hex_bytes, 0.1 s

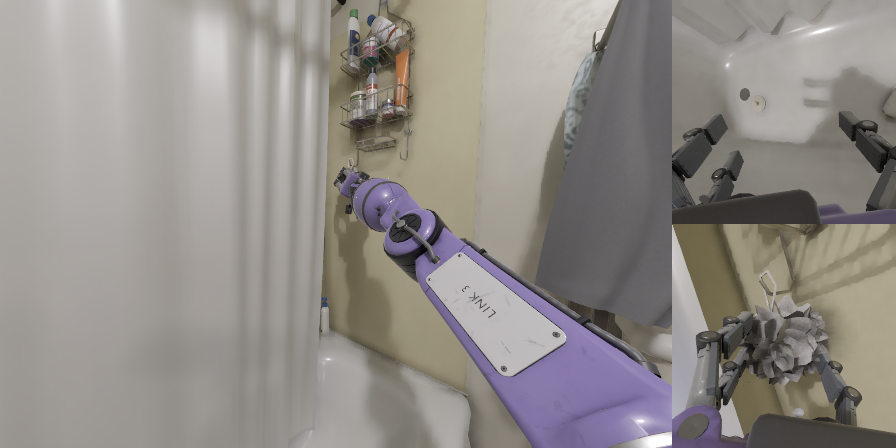R 62 -85 915, -6 -24 97, 86 49 17, 87. L -317 662 121, -55 83 0, 47 31 82, 128. Head -50 5. Camera 1025, 0 9 100, 100 0 0

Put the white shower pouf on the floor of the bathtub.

7EB79A7AC8008008006F7800800800800800800000800800
